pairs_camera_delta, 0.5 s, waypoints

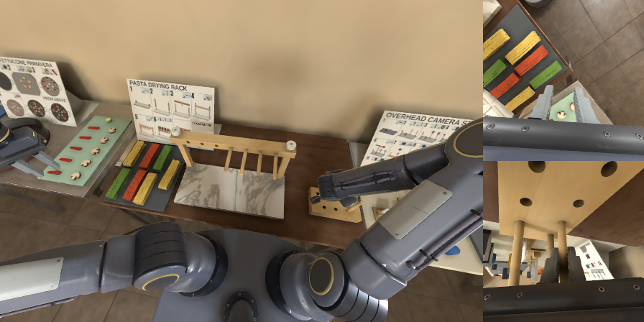R 417 121 695, 66 19 73, -35 -78 52, 11. L -553 22 501, 0 56 83, -80 50 -34, 30. Base. Camera 732, 0 -56 -83

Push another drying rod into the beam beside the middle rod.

R: position x=+0 y=-10 z=-13 rotation rx=+0.1 ry=+0.0 rz=+0.1 grip=-11 | L: position x=+0 y=+0 z=+0 | base forward=+0 left=+0 turn_left=+0.0
